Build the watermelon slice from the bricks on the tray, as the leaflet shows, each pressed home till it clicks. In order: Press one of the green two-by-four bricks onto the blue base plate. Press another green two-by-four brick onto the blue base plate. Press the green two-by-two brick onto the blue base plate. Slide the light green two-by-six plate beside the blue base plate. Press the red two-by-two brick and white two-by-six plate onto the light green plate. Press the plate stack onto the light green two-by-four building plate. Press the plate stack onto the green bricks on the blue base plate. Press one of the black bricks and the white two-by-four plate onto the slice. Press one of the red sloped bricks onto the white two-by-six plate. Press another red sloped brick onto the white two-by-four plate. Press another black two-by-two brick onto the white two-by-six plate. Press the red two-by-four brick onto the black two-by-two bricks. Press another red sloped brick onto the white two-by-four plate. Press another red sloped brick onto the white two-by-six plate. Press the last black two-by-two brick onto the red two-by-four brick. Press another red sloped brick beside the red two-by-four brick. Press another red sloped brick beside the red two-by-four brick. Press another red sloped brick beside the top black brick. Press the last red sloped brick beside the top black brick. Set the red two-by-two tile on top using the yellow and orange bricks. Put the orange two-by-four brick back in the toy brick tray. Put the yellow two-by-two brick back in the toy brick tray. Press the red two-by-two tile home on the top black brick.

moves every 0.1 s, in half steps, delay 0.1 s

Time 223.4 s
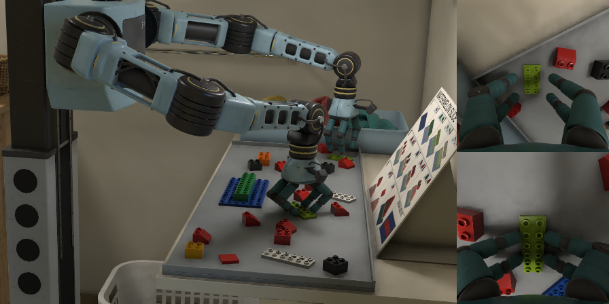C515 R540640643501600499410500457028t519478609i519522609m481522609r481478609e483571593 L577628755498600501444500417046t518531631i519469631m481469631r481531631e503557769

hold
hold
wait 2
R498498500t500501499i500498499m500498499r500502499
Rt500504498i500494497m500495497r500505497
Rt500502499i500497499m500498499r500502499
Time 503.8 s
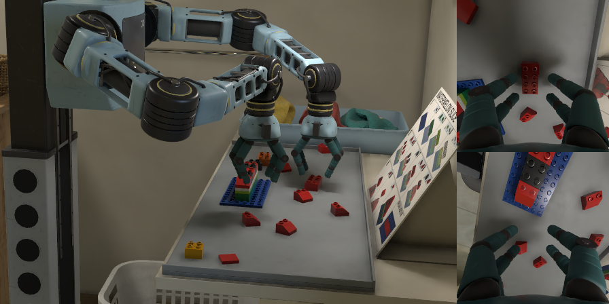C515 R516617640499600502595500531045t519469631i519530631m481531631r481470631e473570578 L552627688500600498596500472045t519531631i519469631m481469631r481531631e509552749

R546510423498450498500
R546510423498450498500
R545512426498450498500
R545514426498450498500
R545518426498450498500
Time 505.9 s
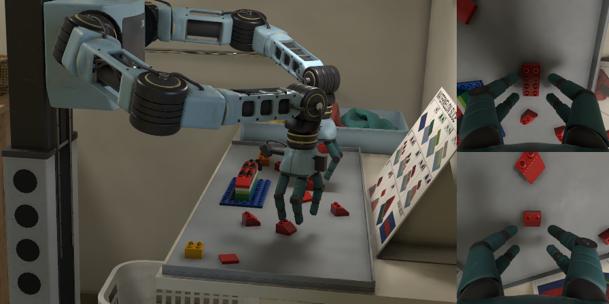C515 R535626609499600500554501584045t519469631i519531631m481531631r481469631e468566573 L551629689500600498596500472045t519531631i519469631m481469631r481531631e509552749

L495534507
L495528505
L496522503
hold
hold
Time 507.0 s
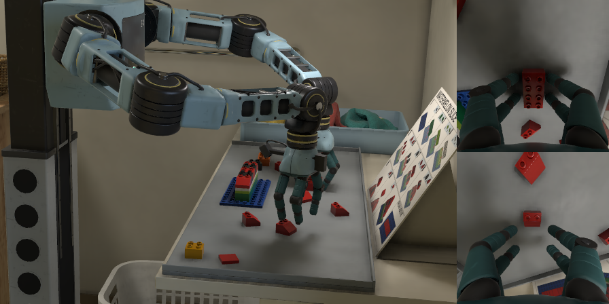C515 R535626609499600500554501584045t519469631i519531631m481531631r481469631e468566573 L551635689500600499596500471040t519527631i519471631m481472631r481528631e509556749

Lt500496500i500505500m500505500r500495500
Lt500496500i500505500m500505500
Lt500496500i500505500m500505500r500496500
Lt500496500i500506500m500505500r500496500
Lt500496501i500501500m500506500r500496501
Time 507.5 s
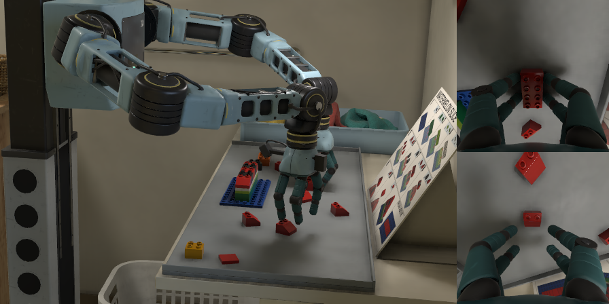C515 R535626609499600500554501584045t519469631i519531631m481531631r481469631e468566573 L550635689499600499596500471033t519522631i519473631m481475631r481523631e509556749

Lt500496500r500496500
Lt500499500i500503499m500503499r500499500
Lt500493497i500515496m500515495r500489496
Lt500484492i500530488m500530487r500474488
Lt500474486i500541478m500542476r500462477
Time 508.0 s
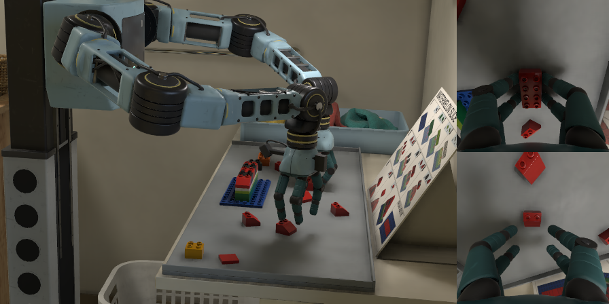C515 R535626609499600500554501584045t519469631i519531631m481531631r481469631e468566573 L551635689499600498596500471027t519518631i519475631m481477631r481520631e509556749

L498500502t500473486i500543476m500542475r500460475
L500496502t500474487
L500490502m500542475
L500482502
L498474500
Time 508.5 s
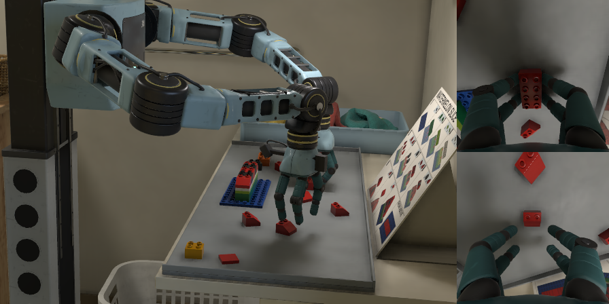C515 R535626609499600500554501584045t519469631i519531631m481531631r481469631e468566573 L551635689500600499596500472025t519517630i519476631m481478631r481519630e509556749

R496498501 L496470501
L496466503
L498464502
L498470502
L498480502
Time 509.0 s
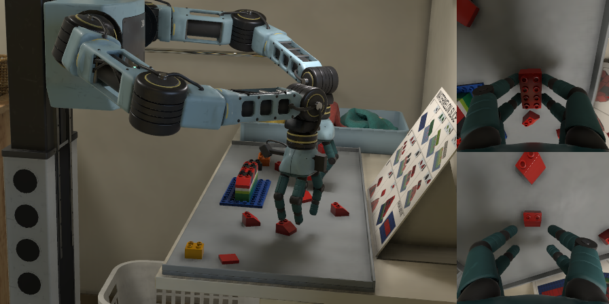C515 R535626609499600500554501584045t519469631i519531631m481531631r481469631e468566573 L551628689500600498596500471025t519517630i519476631m481478631r481519630e509553750

hold
hold
hold
hold
L490490497
L477478493500498500500
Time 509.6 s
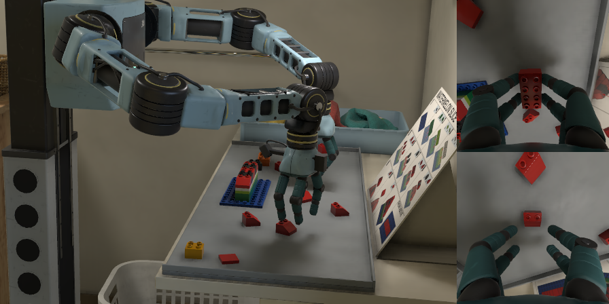C515 R535626609499600500554501584045t519469631i519531631m481531631r481469631e468566573 L551626690500600498596500471025t519517630i519476631m481478631r481519630e509551751

L458464485
L441454478500496500500
L426456473500496502500
L419460470500494502500
L413468467
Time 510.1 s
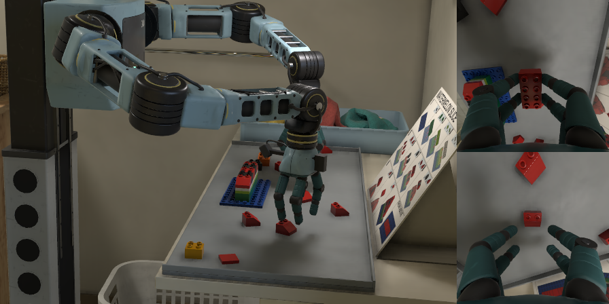C515 R535626609499600500554501584045t519469631i519531631m481531631r481469631e468566573 L541619685500600498596500474025t519517630i519476631m481478631r481519630e509547753

L411472465500494502500
L407480466500494502500
L407486466500494502500
L409494466501494504500
L415504469
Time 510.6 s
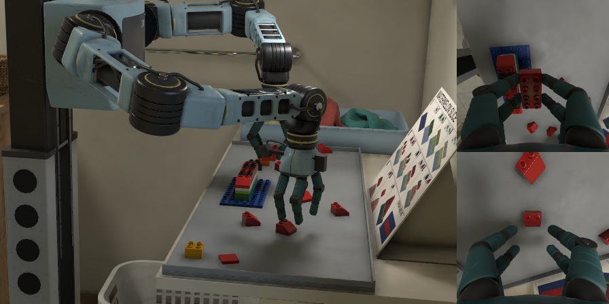C515 R535626609499600500554501584045t519469631i519531631m481531631r481469631e468566573 L522614678500600499598500478025t519517630i519476631m481478631r481519630e509544753

L434514474500496502500
L453522482
L473518492
hold
hold
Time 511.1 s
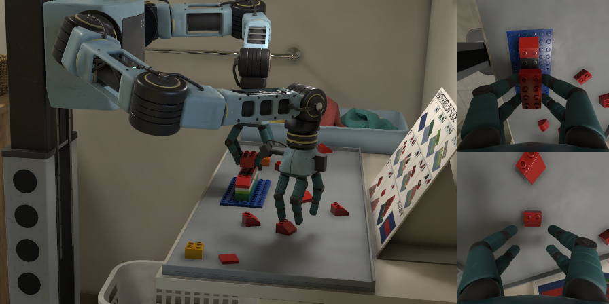C515 R535626609499600500554501584045t519469631i519531631m481531631r481469631e468566573 L511617673499600499598501480025t519517630i519476631m481478631r481519630e509545748

hold
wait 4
L498502500
L498506500498500500500
L496508501
L498508500
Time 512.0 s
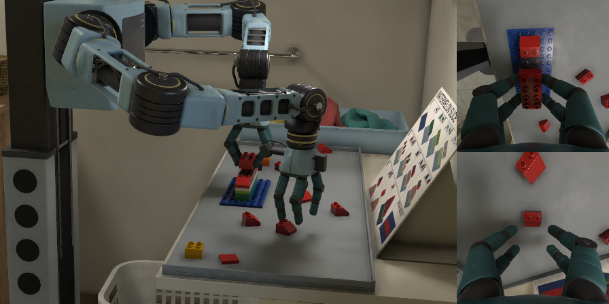C515 R535626609499600500554501584045t519469631i519531631m481531631r481469631e468566573 L511618673499600498598501480025t519517630i519476631m481478631r481519630e509546748

L498506500
hold
hold
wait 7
L499500504500498500500
L499502504
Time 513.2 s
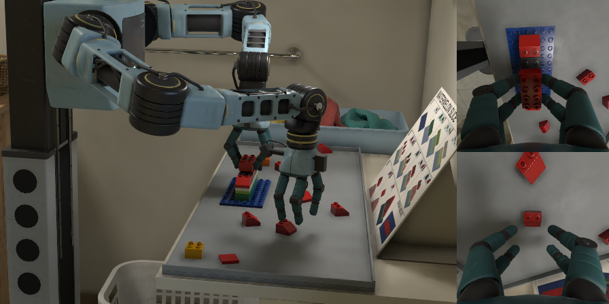C515 R535626609499600500554501584045t519469631i519531631m481531631r481469631e468566573 L511619673499600498598501480025t519517630i519476631m481478631r481519630e509546748

hold
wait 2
L498500502
L498502502
hold
L496504501
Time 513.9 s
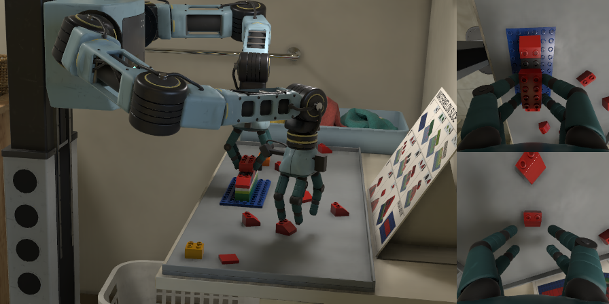C515 R535626609499600500554501584045t519469631i519531631m481531631r481469631e468566573 L511620673498600498598501481025t519517630i519476631m481478631r481519630e509547748

hold
L496506501
hold
L498506502
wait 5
Lt500475488r500461475
hold
hold
hold
L498504500
hold
L500504500
hold
L502504498500500498500
hold
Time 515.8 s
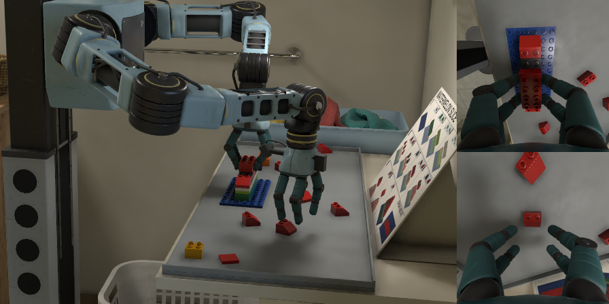C515 R535626609499600500554501584045t519469631i519531631m481531631r481469631e468566573 L511620673498600498598501481025t519517630i519476631m481478631r481518630e509547748

L500504500
hold
L500506500
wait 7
L498508502
L498510502
L498514502
L498516502
L498518502
L498520502t500475486r500462476
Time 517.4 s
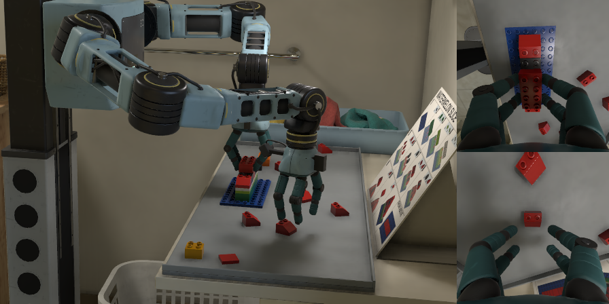C515 R535626609499600500554501584045t519469631i519531631m481531631r481469631e468566573 L511620673499600498598500481025t519517630i519476631m481478631r481518630e509547748

L498522502
L498520502
L498522502
L498524502
hold
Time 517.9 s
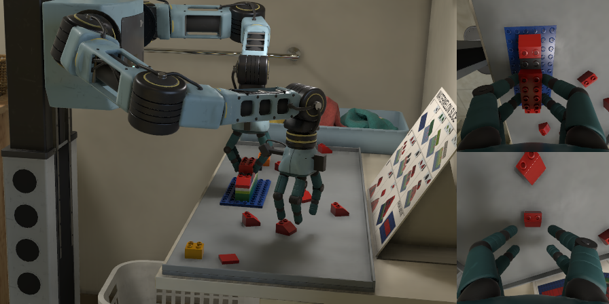C515 R535626609500600500554501584045t519469631i519531631m481531631r481469631e468566573 L511621673499600498598500481025t519517629i519476630m481478631r481518630e509547748

hold
hold
hold
hold
L498526502
L498528502
hold
L498530502
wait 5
L498524502
L498516502
L498510502
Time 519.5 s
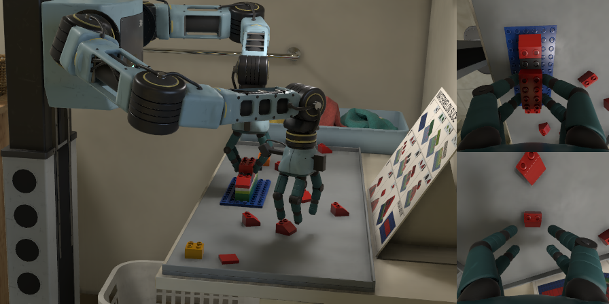C515 R535626609500600500554501584045t519469631i519531631m481531631r481469631e469566573 L511621673499600498598501481025t519517629i519477630m481478630r481519630e509548748

L498504502
L498502502
hold
hold
Lt500480492i500533485m500533484r500469484
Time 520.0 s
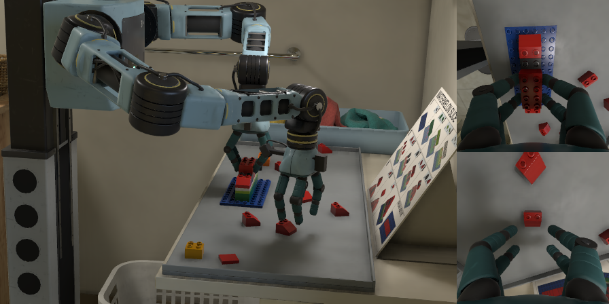C515 R535626609499600500554501584045t519469631i519531631m481531631r481469631e468566573 L511621673499600498598501481025t519517629i519477630m481478630r481519630e509547748

L498500502t500493498i500512497m500512497r500489497
Lt500501500i500499500m500499500r500501500
Lt500503500i500497500m500497500r500503500
L498500502t500504500i500495500m500495500r500505500
L498496502t500510501i500492500m500492500r500510500
L498486502t500510501
L498474502t500508501i500497500m500496500
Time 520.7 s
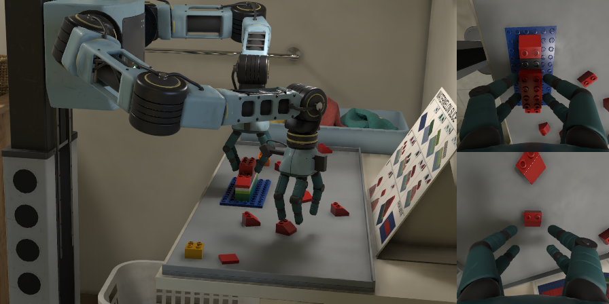C515 R535626609499600500554501584045t519469631i519531631m481531631r481469631e468566573 L511621673499600498598501481039t519525630i519470631m481472631r481526630e509547748

L498462502r500503501
L498458500
L498466500
hold
hold
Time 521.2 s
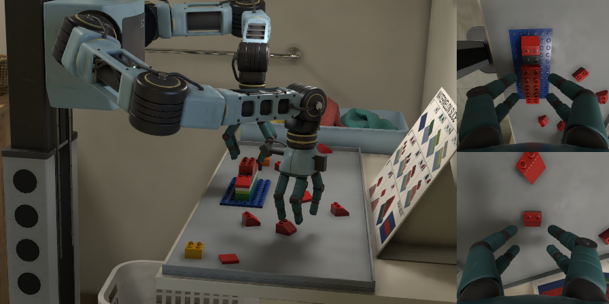C515 R535626609499600500554501584045t519469631i519531631m481531631r481469631e468566573 L511614673499600498598500481047t519531631i519468631m481469631r481531631e509544749

hold
hold
L507498519500506500500t500496500i500505500m500505500r500495499e498492512
L519494540500514500500r500495499
L535492570500524500500r500495499
L549492594500534500500t500496500i500505500m500505500r500495500
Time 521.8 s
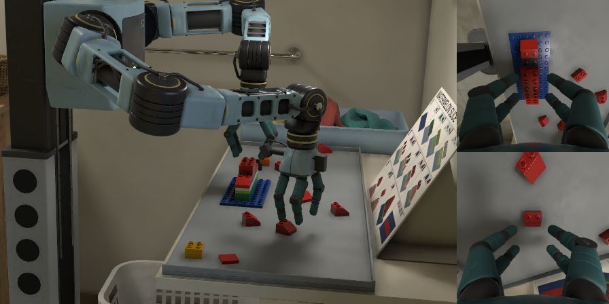C515 R535626609499600500554501584045t519469631i519531631m481531631r481469631e468566573 L512613675499600498598500478041t519528631i519471631m481472631r481528631e509543751

L555494610500538500500t500496500i500505500
L558496615500538500500t500497500i500505499m500505499r500496500
L558498615500538500500t500489497i500518495m500518495r500482495
L556502616502538498500t500497500i500506499m500506499r500494499
L556504616502538498500t500490497i500515495m500515495r500484495
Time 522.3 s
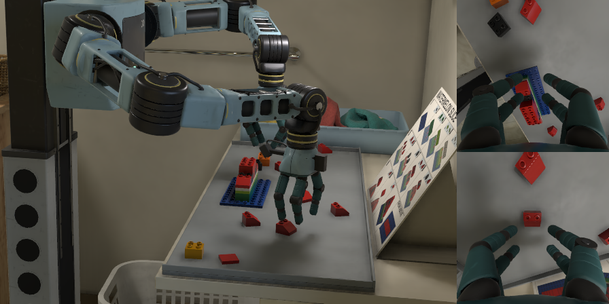C515 R535626609499600500554501584045t519469631i519531631m481531631r481469631e468566573 L524612697498600498589500454028t519522630i519479630m481479630r481521630e503543770

L556504616502538498500t500505502i500492503m500492503r500508503
L558504615502538500500
L558504615502538500500m500489503
L558504615502538500500
L558502617502538498500i500498500r500503500
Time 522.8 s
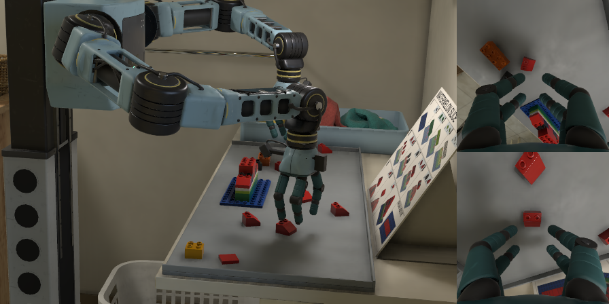C515 R535626609499600500554501584045t519469631i519531631m481531631r481469631e468566573 L536613721498600498573500431027t519522631i519479631m481480631r481520631e495545784

L558502617500538498500
L558502615500538498500e479498521
L558504615502538498500
L559504613502538498500
L559508613502536498500
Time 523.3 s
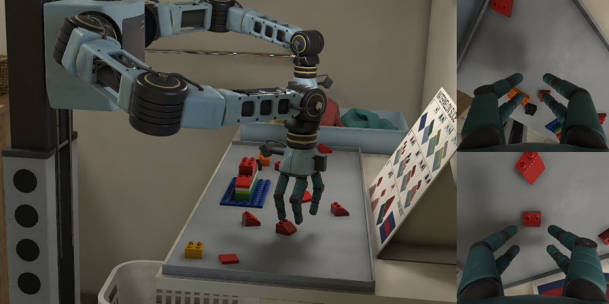C515 R535626609499600500554501584045t519469631i519531631m481531631r481469631e468567573 L548614746498600498551499414030t519523631i519477631m481477631r481523631e489546790

L557514609502534498500
L549518592502528498500
L537516570502522498500
L524510541
hold
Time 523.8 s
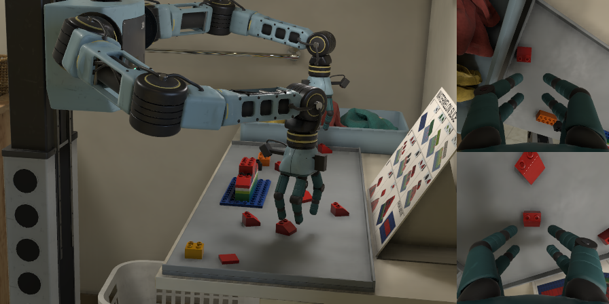C515 R535626609499600499554501584045t519469631i519531631m481531631r481469631e468567573 L560617767498600499530499405030t519523631i519477631m481477631r481523631e489548790

hold
hold
hold
hold
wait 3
L498498498
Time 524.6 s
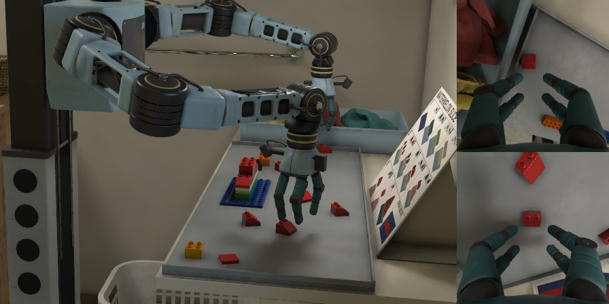C515 R535626609499600500554501584045t519469631i519531631m481531631r481469631e468567573 L561617770499600499528500404030t519523631i519477631m481477631r481523631e489548790

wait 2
L500500498500494500500t500508500i500492500m500492500r500508500
L502500498500484500500
L504502497500472500500
L506502497500462500500
L506502497500454500500
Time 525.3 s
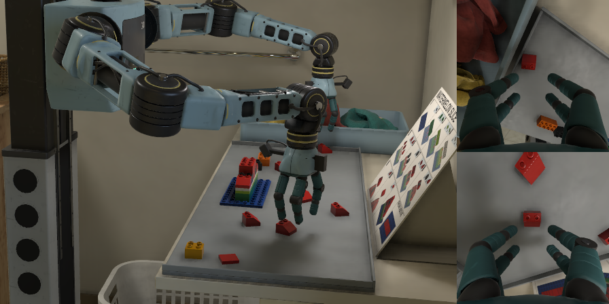C515 R535626609499600500554501584045t519469631i519531631m481531631r481469631e468567573 L562618769499600499538500407044t519530631i519470631m481470631r481530631e490548789

L506502497500452500500i500499500
L506504497500452500500
L508504499500452500500
L508504499500450500500
L508504497500450500500
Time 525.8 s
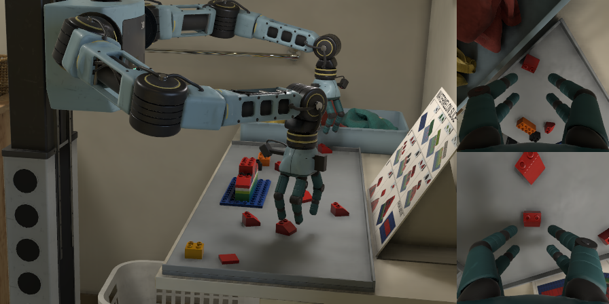C515 R535626609499600500554501584045t519469631i519531631m481531631r481469631e468567573 L564619769499600499567500426046t519531631i519469631m481469631r481531631e492549787

L506504497500452500500
L506502497500452500500
L506502497502452500500
L508504499502452500500
L508504499500452498500e513496488
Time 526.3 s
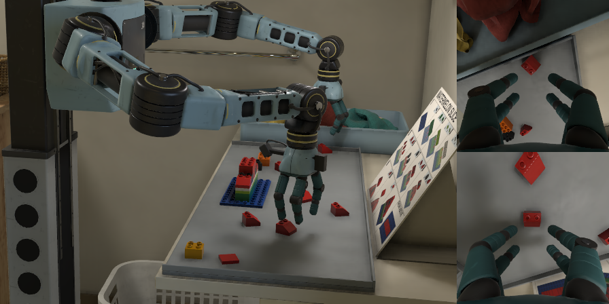C515 R535626609499600500554501584045t519469631i519531631m481531631r481469631e468567573 L566620768499600498589500454046t519531631i519469631m481469631r481531631e493550785

L508504499500452498500
L506502499500450500500
L506504497500450500500
L506504499500452500500
L506504497500454500500
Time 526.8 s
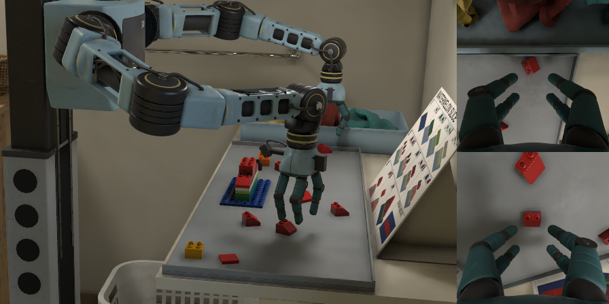C515 R535626609499600500554501584045t519469631i519531631m481531631r481469631e468567573 L568621768500600498599500488046t519531631i519469631m481469631r481531631e495549783

L506502497500460500500
L504500497502468500500
hold
hold
L498498500500496498500
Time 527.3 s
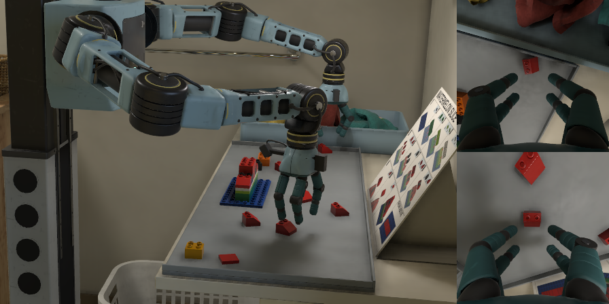C515 R535626609499600500554501584045t519469631i519531631m481531631r481469631e468567573 L570621767500600499599500512046t519531631i519469631m481469631r481531631e497550781

hold
hold
hold
L496504501
L496512501
L494522501500498500500
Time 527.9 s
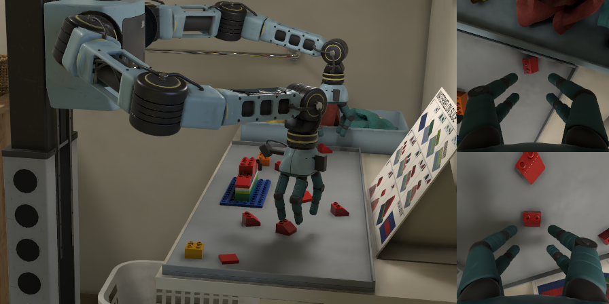C515 R535626609499600500554501584045t519469631i519531631m481531631r481469631e468567573 L570622767501600498599499513046t519531631i519469631m481469631r481531631e496550782

L494532501500496500500
L494538501500494500500
L494542501
L494542501
L494540499
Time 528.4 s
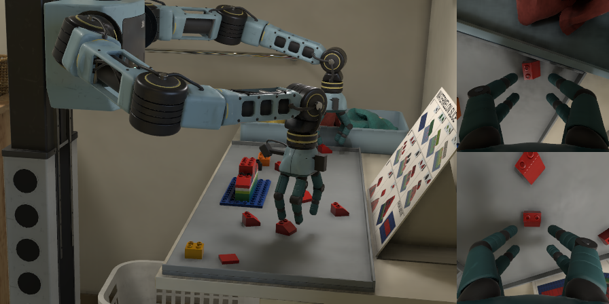C515 R535626609499600500554501584045t519469631i519531631m481531631r481469631e468567573 L569628767500600498599500516046t519531631i519469631m481469631r481531631e497553781

L496532499
L496524501
L498512500
hold
hold
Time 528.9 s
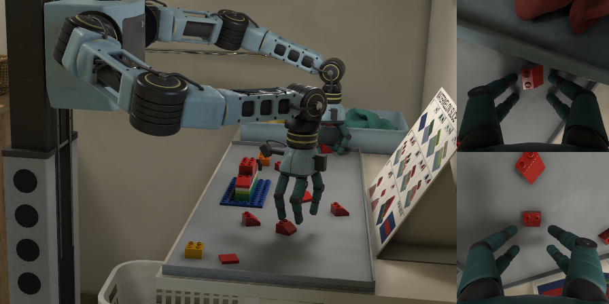C515 R535626609499600500554501584045t519469631i519531631m481531631r481469631e468567573 L569635768501600498599500516046t519531631i519469631m481469631r481531631e497556780

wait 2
Lt500494500i500506500m500506500r500494500
Lt500499500i500502500m500502500r500498500
Lt500496499i500506499m500505499r500494499
Lt500496499i500506499m500505499r500494499
hold
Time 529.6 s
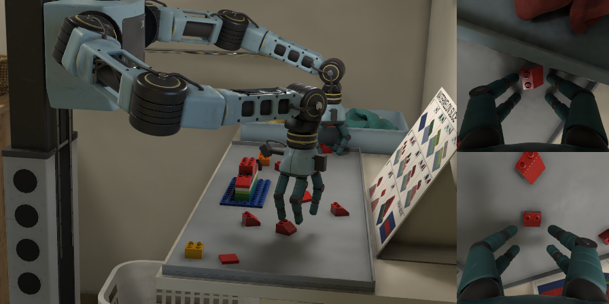C515 R535626609499600500554501584045t519469631i519531631m481531631r481469631e468567573 L569635767501600498599500516041t519528631i519471631m481472631r481528631e497556780

Lm500504500
Lt500498500i500504500m500503500r500497500
Lt500498500i500504500m500503500r500497500
Lt500498500r500497500
Lt500498500i500504500m500503500r500497500
L498500498t500498500
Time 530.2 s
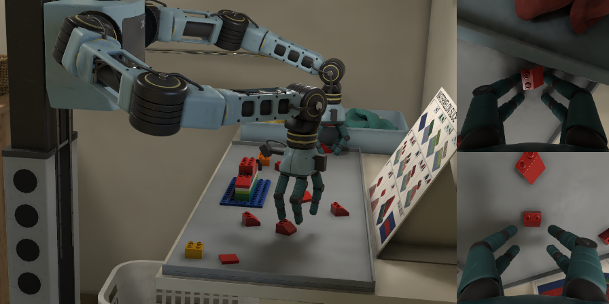C515 R535626609499600500554501584045t519469631i519531631m481531631r481469631e468567573 L569635767501600498599500516030t519523630i519477630m481479630r481521630e497556780

L497500494t500497500i500504499m500502500r500498500
L497500490i500505499m500502500
L496500484t500497500r500498500
L495500478
L494500471m500501500
L493500465
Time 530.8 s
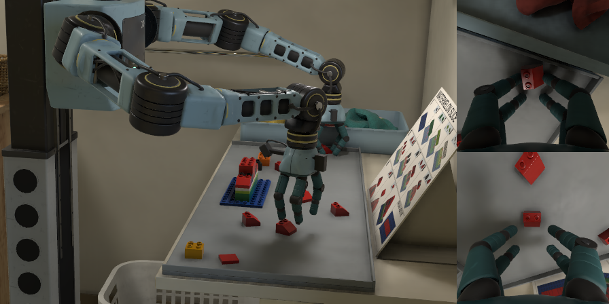C515 R535626609499600500554501584045t519469631i519531631m481531631r481469631e468567573 L569635766501600499599499516028t519522631i519478631m481482630r481518630e497556780

L493500461
L493500459
L493500459
L493500463
L494500467
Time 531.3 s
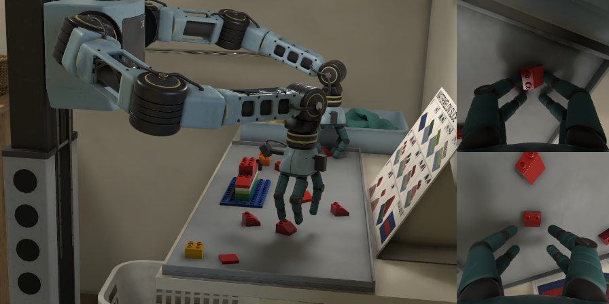C515 R535626609499600500554501584045t519469631i519531631m481531631r481469631e468567573 L568635758501600499599499516028t519522631i519478631m481482630r481518630e498555779

L495500474
L495500480
L496500486
hold
hold
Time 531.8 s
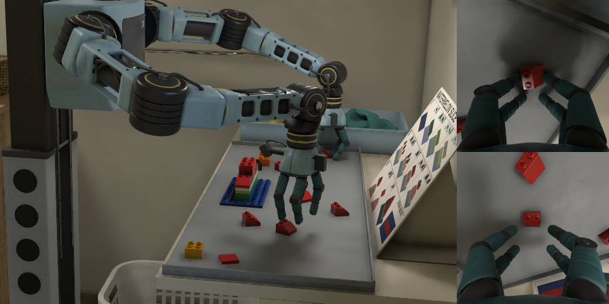C515 R535626609499600500554501584045t519469631i519531631m481531631r481469631e468567573 L567635753501600499599499516028t519522631i519478631m481482630r481518630e499555778

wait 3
Lt500498500i500502500
Lt499500500i500501500
Lt500502500i500498500m500498500r500502500
Lt500505500i500496500m500495500r500505500
Lt500509500i500490500m500489501r500512501
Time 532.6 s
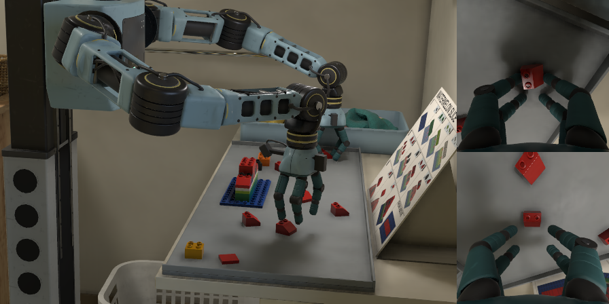C515 R535626609499600500554501584045t519469631i519531631m481531631r481469631e468567573 L567635753501600499599500516030t519523631i519477631m481482630r481518630e499555777

Lt500511500i500489500m500489501
Lt500510500i500488500m500491501r500509501
Lt500507500i500491500r500505500
Li500493500
Lt500499500i500500501
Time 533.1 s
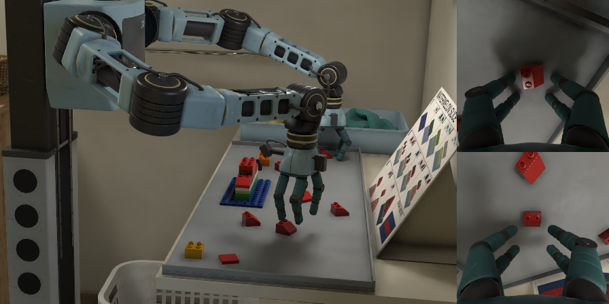C515 R535626609499600500554501584045t519469631i519531631m481531631r481469631e468567573 L567635752501600498599500516054t519535631i519465631m481470631r481529631e499555777

Lt500495500i500508500m500506499r500494499
L498498500t500487498i500521497m500517496r500483496
Lt500481496i500532492m500528491r500473491
L498498500t500500501i500500501m500494501r500506501
L498494500t500507502i500490502
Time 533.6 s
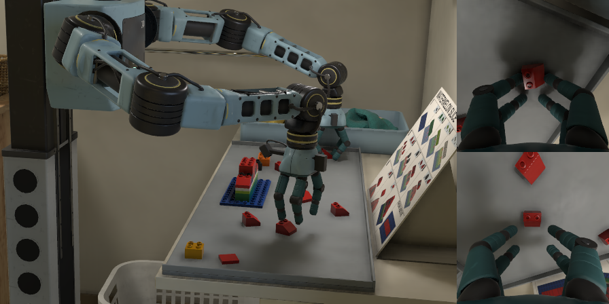C515 R535626609499600500554501584045t519469631i519531631m481531631r481469631e468567573 L567635753501600498599500516026t519523629i519481629m481487627r481512627e499555777

L498490500t500509502i500485502
L498484500i500492501
L496480501t500501500i500497500
L496480501
hold
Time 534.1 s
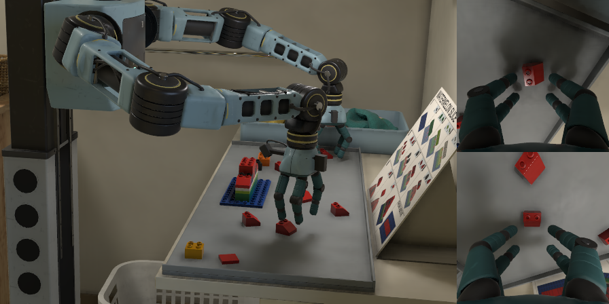C515 R535626609499600500554501584045t519469631i519531631m481531631r481469631e468567573 L567633753501600498599500516048t519532631i519468631m481469631r481530631e499554778

hold
hold
hold
L498488498500504500500
L498480498500510500500
L496476501500520500500
